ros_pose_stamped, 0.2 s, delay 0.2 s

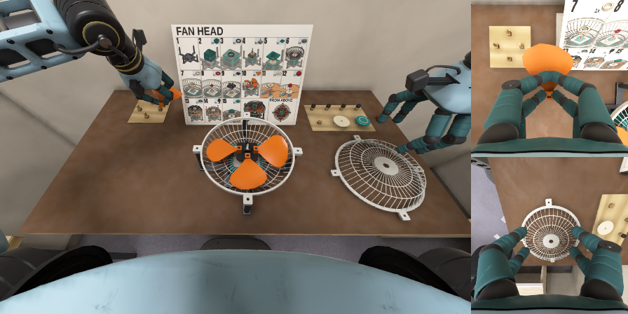R 345 -350 195, 0 0 -100, 100 -1 0, 65, tips 18 -41 131, 19 41 131, -19 41 131, -19 -42 131. L 516 214 159, 44 0 -90, -1 -100 0, 0, tips 18 5 127, 19 -4 127, -19 -11 130, -19 11 130. Base. Head 0 57. Camera 122 0 445, 54 0 -84, 0 -100 0
right_pose: {position: {x: 0.3447, y: -0.3498, z: 0.1954}, orientation: {x: -0.709, y: -0.705, z: -0.001, w: 0.001}}
right_gripper: {position: 0.0652}
right_thumb: {thumb_x: 0.0183, thumb_y: -0.0407, thumb_z: 0.1311}
right_index: {index_x: 0.0186, index_y: 0.0407, index_z: 0.1310}
right_middle: {middle_x: -0.0186, middle_y: 0.0415, middle_z: 0.1309}
right_ring: {ring_x: -0.0186, ring_y: -0.0417, ring_z: 0.1307}
left_pose: {position: {x: 0.5156, y: 0.2136, z: 0.1589}, orientation: {x: -0.975, y: 0.004, z: -0.224, w: 0.001}}
left_gripper: {position: 0.0000}
left_thumb: {thumb_x: 0.0183, thumb_y: 0.0055, thumb_z: 0.1273}
left_index: {index_x: 0.0186, index_y: -0.0037, index_z: 0.1271}
left_middle: {middle_x: -0.0186, middle_y: -0.0113, middle_z: 0.1302}
left_ring: {ring_x: -0.0186, ring_y: 0.0106, ring_z: 0.1297}
base: {forward: 0.0000, left: 0.0000, turn_left: 0.000}
head: {pan: 0.001, tilt: 1.000}

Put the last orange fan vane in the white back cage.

right_pose: {position: {x: 0.3447, y: -0.3499, z: 0.1954}, orientation: {x: -0.709, y: -0.705, z: -0.002, w: 0.000}}
right_gripper: {position: 0.0651}
right_thumb: {thumb_x: 0.0183, thumb_y: -0.0408, thumb_z: 0.1311}
right_index: {index_x: 0.0186, index_y: 0.0410, index_z: 0.1310}
right_middle: {middle_x: -0.0186, middle_y: 0.0412, middle_z: 0.1309}
right_ring: {ring_x: -0.0186, ring_y: -0.0413, ring_z: 0.1307}
left_pose: {position: {x: 0.4469, y: 0.1257, z: 0.1841}, orientation: {x: -0.975, y: 0.008, z: -0.223, w: 0.000}}
left_thumb: {thumb_x: 0.0184, thumb_y: -0.0173, thumb_z: 0.1116}
left_index: {index_x: 0.0186, index_y: 0.0294, index_z: 0.0978}
left_middle: {middle_x: -0.0186, middle_y: 0.0313, middle_z: 0.0943}
left_ring: {ring_x: -0.0186, ring_y: -0.0300, ring_z: 0.0949}
